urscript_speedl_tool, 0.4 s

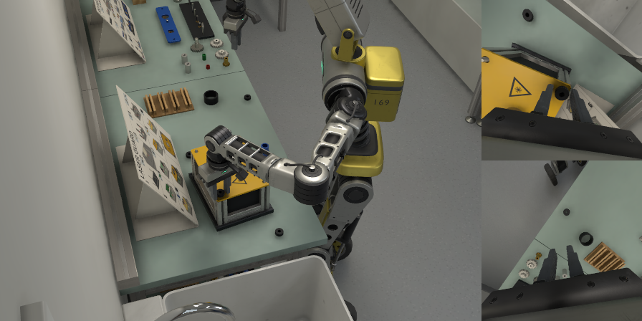R -21 1263 1810, 0 100 0, -38 0 -93, 20. L -64 1327 1167, -1 100 -1, -82 -1 -57, 33. Base. Camera 1475, 0 72 70, 100 0 0

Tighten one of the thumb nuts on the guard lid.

speedl(in_tool([0.000, 0.000, 0.000, 0.00, 0.00, 0.00]), a=5) # right
rq_move(208) # right
speedl(in_tool([0.000, 0.000, 0.000, 0.02, -0.01, -0.01]), a=5) # left
rq_move(245) # left
set_base([0.000, 0.000, 0.000])
